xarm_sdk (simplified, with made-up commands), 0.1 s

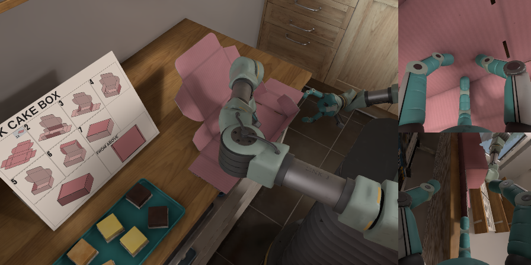R 393 -255 829, 40 87 28, -2 -30 95, 84, tips 0 -51 147, 43 25 147, -43 25 146. L 540 26 878, 0 0 -100, -2 100 0, 41, tips 0 28 147, 25 -14 147, -26 -15 147. Base. Camera 246 633 1686, 37 -50 -78, -80 -61 1
right.set_servo_cartesian([393.3, -255.3, 829.4, 73.5, -5.9, 157.3])
right.set_gripper_position(503)
right.move_thumb(0.0, -50.5, 146.7)
right.move_index(43.2, 24.8, 146.7)
right.move_middle(-42.9, 24.9, 146.1)
left.set_servo_cartesian([539.9, 25.6, 877.7, -179.8, 0.0, -178.6])
left.set_gripper_position(246)
left.move_thumb(0.0, 27.9, 146.7)
left.move_index(24.6, -13.8, 146.7)
left.move_middle(-25.6, -14.7, 146.6)
base.move(0.0, 0.0, 0.0)

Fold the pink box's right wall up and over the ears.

right.set_servo_cartesian([406.0, -238.5, 826.0, 73.5, -6.1, 157.3])
right.set_gripper_position(504)
right.move_thumb(0.0, -50.3, 146.7)
right.move_index(43.3, 25.2, 146.6)
right.move_middle(-43.1, 25.1, 146.1)
left.set_servo_cartesian([539.6, 25.1, 867.7, -179.7, -0.1, -178.7])
left.set_gripper_position(295)
left.move_thumb(0.0, 27.7, 146.9)
left.move_index(28.8, -18.0, 149.3)
left.move_middle(-30.4, -17.9, 148.4)
base.move(0.2, 0.0, 0.0)
